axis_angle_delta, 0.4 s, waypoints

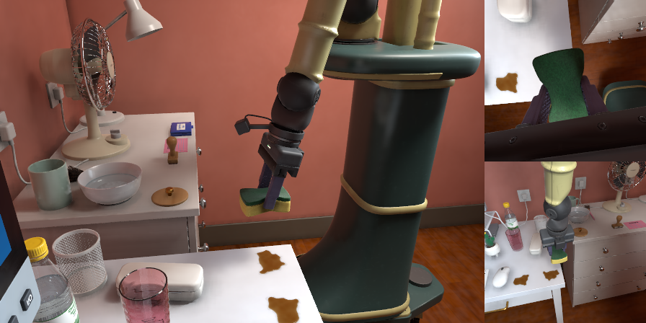R 373 382 877, 26 3 -96, 10 -99 0, 43. Camera 508 1037 1252, -12 -91 -41, -99 13 -1

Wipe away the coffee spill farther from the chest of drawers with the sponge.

position: -3.3 5.9 -2.2; rotation: -0.04 -0.01 -1.00 5.6; gripper: 4.0
